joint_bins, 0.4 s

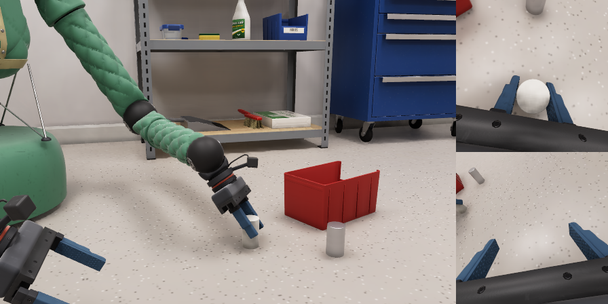R joints 10 7 8 90 52 -65 132, 816 -270 116, 61 57 -55, 61 -78 -13, 110. L joints 24 22 -40 84 5 -64 -130, 854 182 45, 58 9 -81, 18 -98 1, 39. Torso joints 154. Camera 1250 -624 426, -49 85 -21, 87 50 -1

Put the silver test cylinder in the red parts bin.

128 128 128 128 128 128 128 255 128 128 131 135 130 121 125 68 128
